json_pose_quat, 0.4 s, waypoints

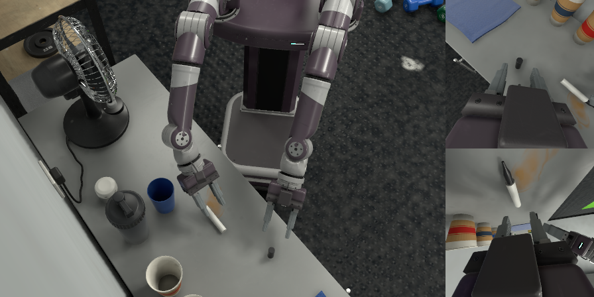R 707 -121 77, 46 45 -76, -70 71 0, 42. L 753 57 76, 78 -14 -61, -18 -98 -1, 50. Camera 1234 1 1286, -50 -9 -86, -14 99 -2
{"right": {"position": [0.707, -0.121, 0.077], "rotation": [0.319, -0.356, 0.869, 0.130], "gripper": 0.042}, "left": {"position": [0.753, 0.057, 0.076], "rotation": [0.038, 0.895, -0.085, 0.437], "gripper": 0.050}}

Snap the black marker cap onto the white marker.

{"right": {"position": [0.728, -0.107, 0.044]}, "left": {"position": [0.782, 0.050, 0.048], "rotation": [0.043, 0.896, -0.087, 0.434]}}
